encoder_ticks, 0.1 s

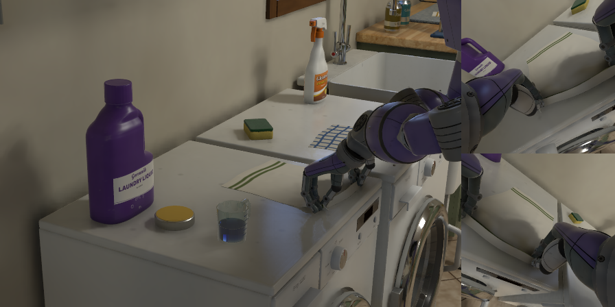R joints 1 30 -17 140 -17 -104 75, 295 -259 864, 1 -1 -100, 63 -78 2, 0, tips 15 35 123, 21 46 124, 4 45 124, -13 47 122. L joints 92 10 -107 95 -145 49 -117, 426 -144 865, 2 -3 -100, -69 72 -3, 0, tips 19 -46 121, 21 -58 126, 5 -49 122, -12 -50 122. Torso joints 482. Camera 1045 1272 1545, -26 -90 -35, -96 27 1
2054,2389,1849,3644,1854,867,2903,0,15,35,123,21,46,124,4,45,124,-13,47,122,3096,2160,831,3133,396,2602,719,0,19,-46,121,21,-58,126,5,-49,122,-12,-50,122,482

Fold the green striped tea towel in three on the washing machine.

2057,2388,1848,3641,1853,866,2901,0,20,71,104,18,24,111,5,35,118,-13,47,122,3099,2155,829,3131,403,2609,717,0,21,-75,104,20,-32,114,5,-43,119,-12,-50,122,481
